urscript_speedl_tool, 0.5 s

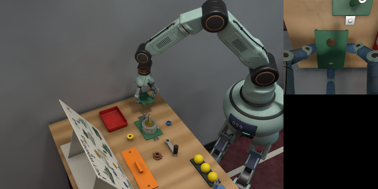R 9 1044 1205, 0 100 0, -100 0 6, 63, tips 0 -39 146, 35 21 147, -33 19 146. Base. Camera 1118, 0 65 76, 100 0 0

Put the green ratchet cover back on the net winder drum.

speedl(in_tool([0.173, -0.025, -0.109, -0.01, 0.00, -0.02]), a=5)
rq_move(168)
set_thumb([0.000, 0.000, 0.000])
set_index([0.000, 0.000, 0.000])
set_middle([0.000, 0.000, 0.000])
set_base([0.000, 0.000, 0.000])
